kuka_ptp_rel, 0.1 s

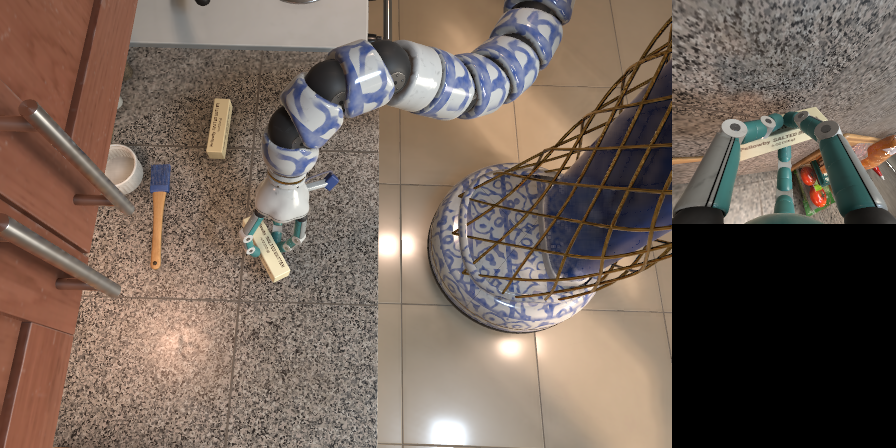R joints -1 13 -33 20 144 36 112, 713 298 66, 16 42 -89, -7 91 41, 21, tips 0 -9 145, 8 3 147, -33 20 146. Torso joints 597. Camera 602 582 967, 1 -34 -94, -100 -3 0

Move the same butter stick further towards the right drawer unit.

PTP_REL {A1 -2.32, A2 -0.17, A3 1.43, A4 1.45, A5 -0.45, A6 0.82, A7 -0.68}
GRIP(6.4)
